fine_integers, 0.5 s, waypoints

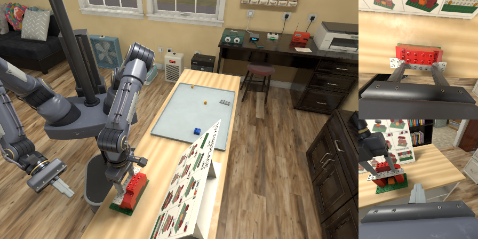R 578 -46 127, 61 59 -53, 69 -72 0, 0. L 562 138 96, 0 0 -100, 81 -59 0, 69. Base. Camera 1012 210 765, -72 22 -66, 29 96 0
57772,-4625,12726,-22893,-9227,-12698,0,56220,13828,9622,-27957,-14253,-4,6887,0,0,0

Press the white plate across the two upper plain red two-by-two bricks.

57781,-4628,12726,-22897,-9231,-12697,144,56297,13914,8873,-27956,-14249,-2,6887,-1,2,-3
